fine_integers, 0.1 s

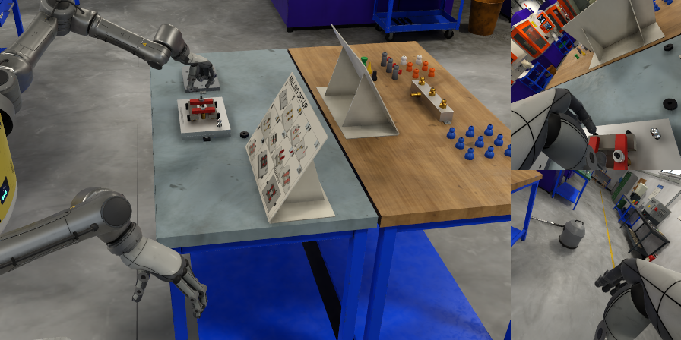R 503 -447 213, 0 0 -100, 94 -34 0, 104, tips 9 -10 133, 25 112 135, 6 113 135, -11 113 131. L 651 619 142, 1 1 -100, -86 -51 -1, 17, tips 16 -27 122, 17 -74 123, 7 -47 80, -11 -43 71. Base. Camera 530 -1290 1035, 13 83 -54, 99 -16 0
50265,-44713,21304,-25698,-18005,-22,10370,877,-991,13309,2487,11226,13491,650,11269,13534,-1137,11309,13134,65102,61936,14231,-27182,15538,-102,1732,1576,-2686,12243,1745,-7409,12341,705,-4668,7958,-1071,-4343,7067,0,0,0

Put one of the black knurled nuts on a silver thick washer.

50205,-44931,21235,-25699,-18007,-32,10370,878,-985,13311,2491,11221,13493,655,11266,13535,-1140,11305,13136,65054,61727,14393,-27179,15537,-112,1747,1588,-2673,12246,1679,-7447,12341,705,-4735,7925,-1071,-4342,7136,-4,778,-84
